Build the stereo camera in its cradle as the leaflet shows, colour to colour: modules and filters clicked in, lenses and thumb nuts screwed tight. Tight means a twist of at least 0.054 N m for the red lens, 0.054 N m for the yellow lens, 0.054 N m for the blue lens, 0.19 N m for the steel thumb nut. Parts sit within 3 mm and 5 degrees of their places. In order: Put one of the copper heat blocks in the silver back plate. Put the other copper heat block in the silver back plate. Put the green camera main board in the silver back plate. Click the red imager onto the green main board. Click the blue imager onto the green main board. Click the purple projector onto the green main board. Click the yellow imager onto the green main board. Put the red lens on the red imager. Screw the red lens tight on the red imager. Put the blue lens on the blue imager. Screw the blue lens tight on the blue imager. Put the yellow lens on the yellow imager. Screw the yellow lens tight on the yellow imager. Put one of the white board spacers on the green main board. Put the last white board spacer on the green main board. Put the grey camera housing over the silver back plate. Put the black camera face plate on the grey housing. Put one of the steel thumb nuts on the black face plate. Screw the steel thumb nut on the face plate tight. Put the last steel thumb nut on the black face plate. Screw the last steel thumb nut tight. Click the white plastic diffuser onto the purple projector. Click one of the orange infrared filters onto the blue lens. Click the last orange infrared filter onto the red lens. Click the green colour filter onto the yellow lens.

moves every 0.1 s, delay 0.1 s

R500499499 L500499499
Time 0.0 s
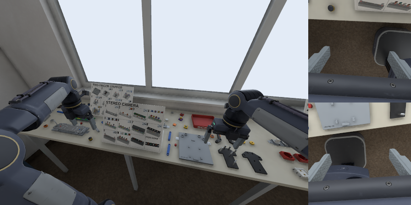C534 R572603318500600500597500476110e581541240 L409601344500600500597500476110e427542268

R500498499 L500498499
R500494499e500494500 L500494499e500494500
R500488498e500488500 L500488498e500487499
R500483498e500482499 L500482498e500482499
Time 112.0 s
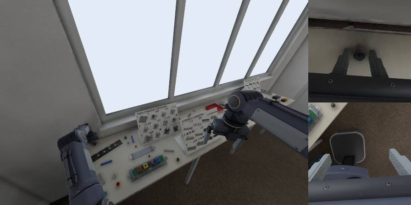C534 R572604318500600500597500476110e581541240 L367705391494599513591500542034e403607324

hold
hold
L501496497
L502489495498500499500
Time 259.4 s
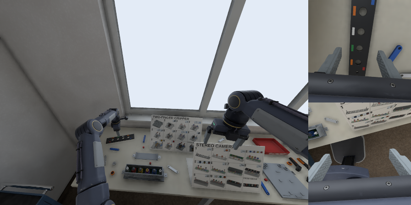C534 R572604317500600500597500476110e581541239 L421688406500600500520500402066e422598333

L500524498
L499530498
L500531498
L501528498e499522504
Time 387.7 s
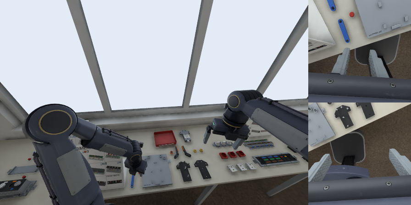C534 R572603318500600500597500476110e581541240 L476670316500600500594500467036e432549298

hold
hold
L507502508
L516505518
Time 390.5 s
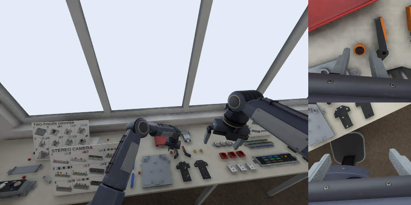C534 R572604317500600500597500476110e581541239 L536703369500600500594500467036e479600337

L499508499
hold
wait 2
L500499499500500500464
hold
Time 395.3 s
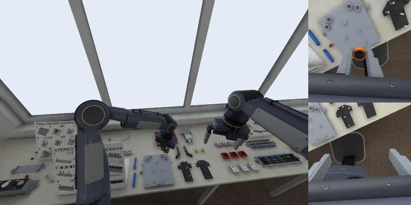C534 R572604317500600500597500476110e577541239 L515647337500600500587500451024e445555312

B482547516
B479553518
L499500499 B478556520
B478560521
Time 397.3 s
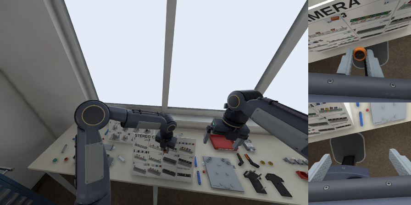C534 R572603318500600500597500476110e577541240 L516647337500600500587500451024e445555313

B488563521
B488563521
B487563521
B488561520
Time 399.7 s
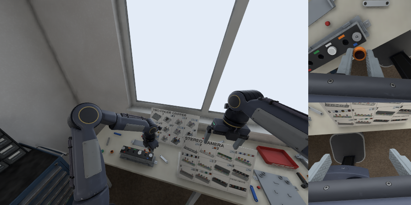C534 R572603318500600500597500476110e581541240 L490669352500600500558500418024e434565320

L484518507501507500500
L491512503500504500500
L496506501
hold
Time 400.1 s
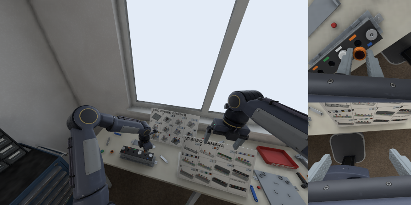C534 R572604318500600500597500476110e581541240 L484676354500600500549500413024e432569322

hold
hold
hold
L500508499
L499517499
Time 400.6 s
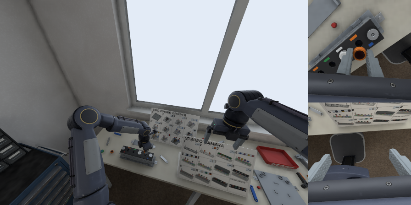C534 R572604318500600500597500476110e581541240 L484678355500600500550500413024e432570323

L499521499
L499520499
L500515499
L499509500
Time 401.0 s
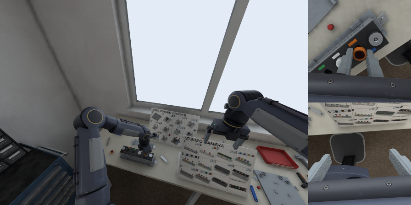C534 R572604318500600500597500476110e581541240 L484686355500600500550500413024e434574326

L500507499
L500506499
L500504499
L500502498500501500500
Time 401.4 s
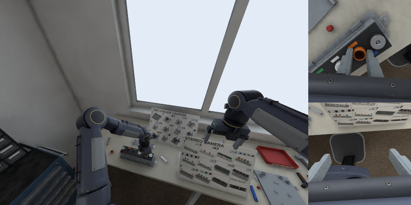C534 R572604318500600500597500476110e581541240 L484688355500600500550500413024e435575328

hold
hold
L500500498
L500498498
hold
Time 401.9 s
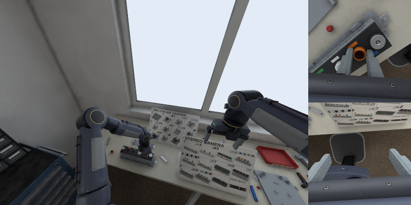C534 R572604318500600500597500476110e581541240 L484688355500600500549500413024e435575327

hold
L500498498500500500515
L500498498500500500511
hold
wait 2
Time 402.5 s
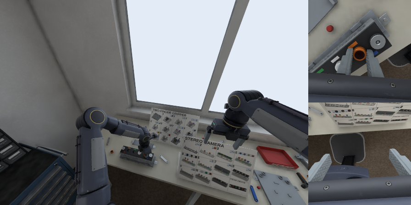C534 R572604317500600500597500476110e581541239 L484688355500600500549500413028e435575327

hold
L500497500
L500490500
L498483500
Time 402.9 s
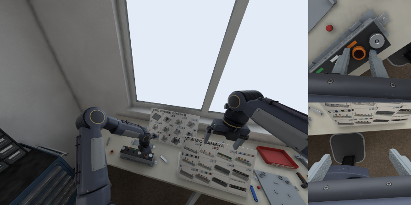C534 R572604317500600500597500476110e581541240 L484687355500600500549500413035e434574326

L491482499
L481484500
L466486503e475492483
L453486505e470493479
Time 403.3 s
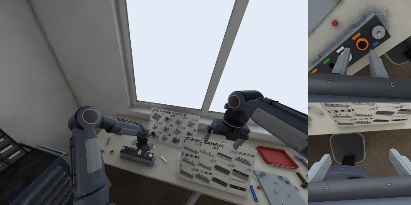C534 R572604318500600500597500476110e581541240 L478680355500600500549500413035e427569320

L447486506e471492476
L445487508e474493477
L446489511e477497481
L446492513
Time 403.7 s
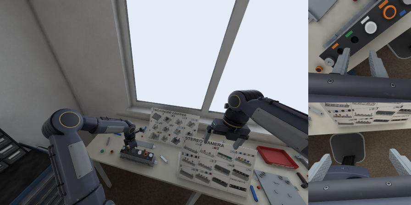C534 R572603318500600500597500476110e581541240 L455674359500600500549500413035e415566310

L447499514
L446506515
L449515515
L452520513
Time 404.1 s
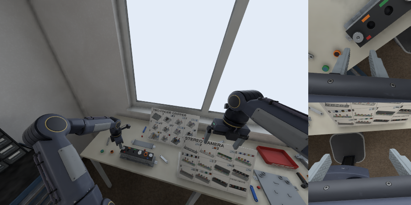C534 R572604318500600500597500476110e581541240 L431675366500600500549500413035e408571308

L456523510
L464523507e485523505
L476520505e488519504
L487514502
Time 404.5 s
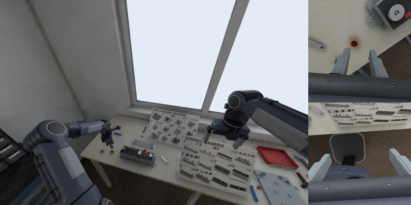C534 R572603318500600500597500476110e581541240 L414686371500600500549499413035e401580310

L494506500
L499501499
hold
hold
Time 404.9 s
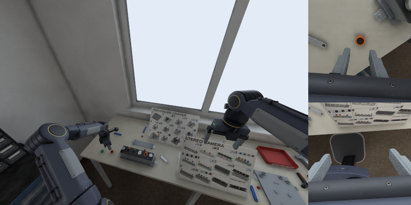C534 R572604318500600500597500476110e581541240 L411689371500600500549500413035e401581310

hold
hold
L501498499
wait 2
L501499499
hold
L501501499
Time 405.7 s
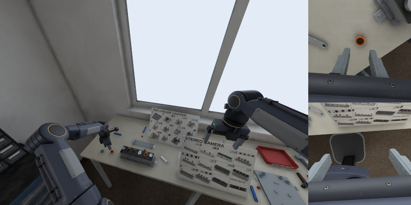C534 R572604318500600500597500476110e581541240 L411688371500600500549500413035e401581310

L501509499
L502520499
L502529499
L501533499
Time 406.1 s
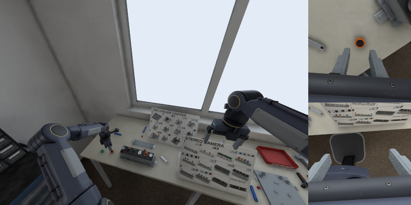C534 R572604318500600500597500476110e581541240 L412695371500600500549500413035e400586313

L501527499
L501518499
L501508499
hold
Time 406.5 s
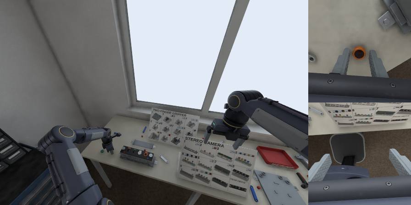C534 R572604318500600500597500476110e581541240 L412705371500600500549500413035e400592316

L500499499
hold
hold
hold
L500499499500500500465
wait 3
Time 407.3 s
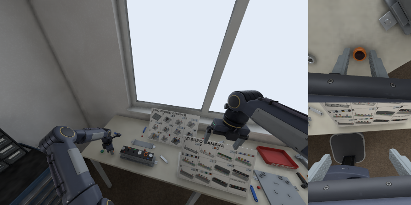C534 R572604318500600500597500476110e581541240 L412706371500600500549500413034e400592316

hold
hold
L501494499
L501485499
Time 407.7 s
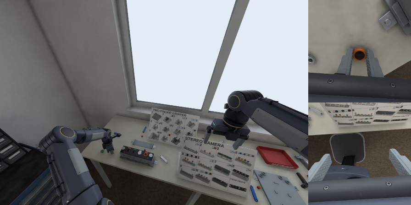C534 R572604318500600500597500476110e581541240 L412705371500600500549500413024e400591316

L501474499
L500466499
L501467499e500483488
L500477499
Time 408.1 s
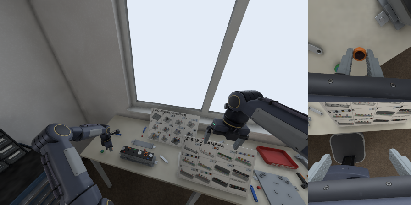C534 R572604318500600500597500476110e581541240 L412692371500600500549500413024e401583312

L500486499
hold
hold
hold
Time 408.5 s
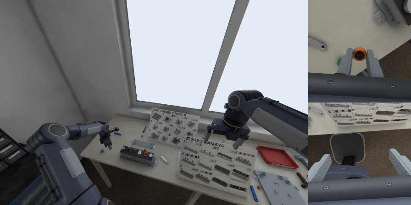C534 R572603318500600500597500476110e581541240 L412689371500600500549500413024e401581311

hold
L509492497
L519483494
L531476492
L541472491
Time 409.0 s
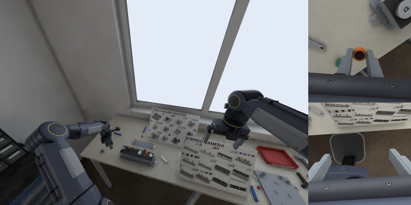C534 R572603318500600500597500476110e581541240 L418684370500600500549500413024e404576309

L547474491
L549479491
L548489492
L543498494e513500511
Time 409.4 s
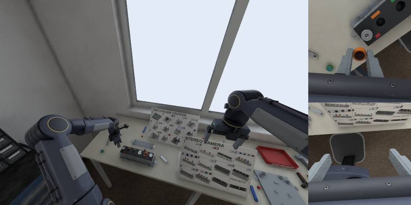C534 R572603318500600500597500476110e581541240 L438674366500600500549501413024e412568310

L530505496
L518507497
L508505498
hold
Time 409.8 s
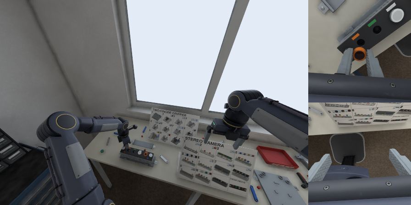C534 R572603318500600500597500476110e581541240 L449677365500600500549500413024e415570313

hold
hold
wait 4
L499508499
L499517498
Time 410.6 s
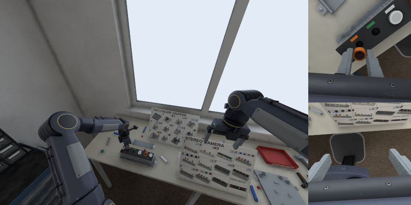C534 R572603318500600500597500476110e581541240 L449677365500600500549500413024e415571314

L500520498
L500519499
L500514499
L500509499
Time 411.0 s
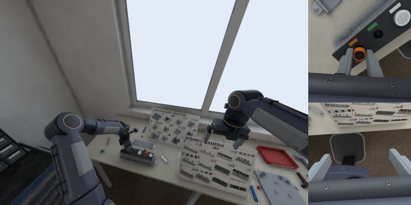C534 R572603318500600500597500476110e581541240 L449686365500600500549500413024e415575318

L500506499
L500506499
hold
hold
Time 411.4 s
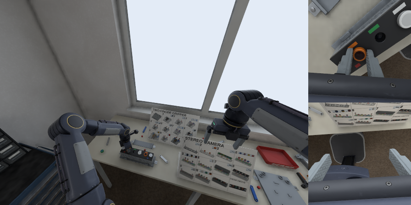C534 R572603318500600500597500476110e581541240 L449689365500600500549500413024e415576319

hold
L499500498
L499499498
L499498498
hold
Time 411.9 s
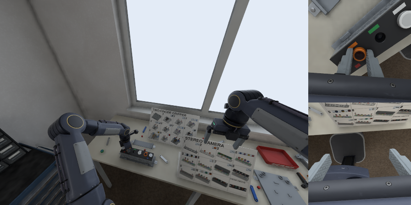C534 R572603318500600500597500476110e581541239 L449688365500600500549500413024e415576318

hold
L499498499500500500515
L499498499500500500511
hold
hold
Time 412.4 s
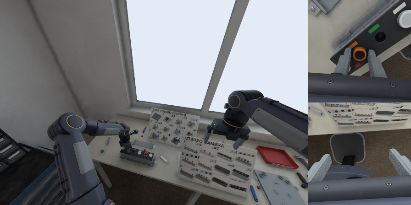C534 R572603317500600500597500476110e581541240 L449688365500600500549500413035e415575318

L501494499
L501485499
L493481500
L481482501
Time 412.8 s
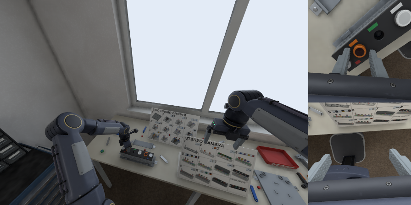C534 R572603318500600500597500476110e581541240 L448683365500600500549500413035e415573316

L466487502
L451491505e479501484
L442494507e477506485
L440498507e479509488
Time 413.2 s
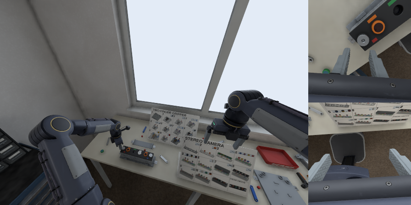C534 R572603318500600500597500476110e581541240 L429679367500600500549500413035e407572309

L440502508e481512492
L443506509e482517497
L445512508e483521499
L452517506e485524502
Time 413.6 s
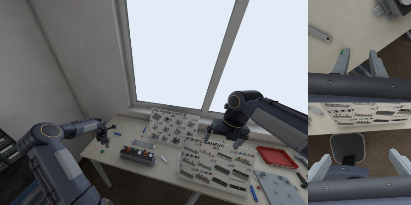C534 R572604318500600500597500476110e581541240 L403682372501600500549500413035e399580307

L462517503
L475514501
L488509500
hold
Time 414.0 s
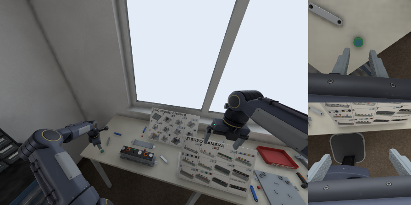C534 R572603318500600500597500476110e581541240 L391689373501600500549499413035e395587307

hold
L501499499
hold
L501504499
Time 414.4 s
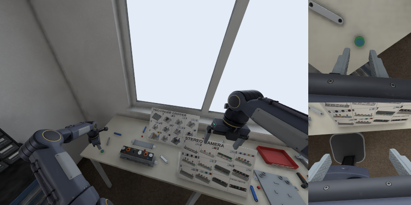C534 R572603318500600500597500476110e581541240 L391689373500600500549500413035e395587307

L501513499
L501523499
L501530500
L501529500
